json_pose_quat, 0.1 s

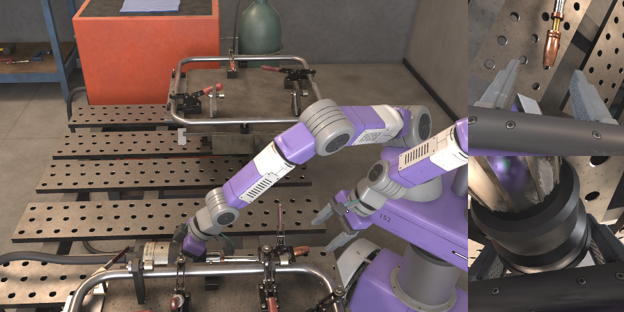R 602 -467 36, 40 -42 -82, 74 67 2, 89. L 333 -195 119, 26 -45 -86, -41 -85 32, 64. Camera 1073 171 916, -60 -55 -58, -67 74 0
{"right": {"position": [0.602, -0.467, 0.036], "rotation": [0.281, 0.390, 0.870, -0.113], "gripper": 0.089}, "left": {"position": [0.333, -0.195, 0.119], "rotation": [0.204, 0.946, -0.181, 0.174], "gripper": 0.064}}

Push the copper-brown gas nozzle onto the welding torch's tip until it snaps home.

{"right": {"position": [0.600, -0.465, 0.036], "rotation": [0.283, 0.390, 0.869, -0.111], "gripper": 0.094}}
